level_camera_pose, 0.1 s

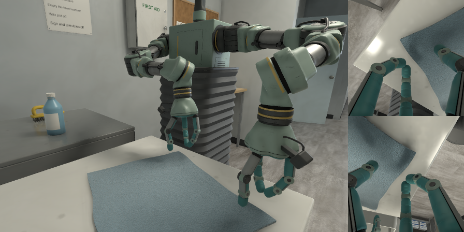R 45 251 589, 10 98 -18, 86 1 51, 37, tips 0 -63 147, 7 4 147, -7 4 147. L 192 252 349, 0 100 0, -85 0 -52, 38, tips 0 64 147, 8 -4 146, -8 -4 147. Camera 302, 0 26 97, 100 -1 0
R511563397510598482586501551037t500500500i500500500m500500500 L548563337500600500415500448038t500500500i500500500m500500500

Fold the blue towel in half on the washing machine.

R512566398510598482586501551037t500499500i499500500m501500500 L548567337500600500415500448037i499501500
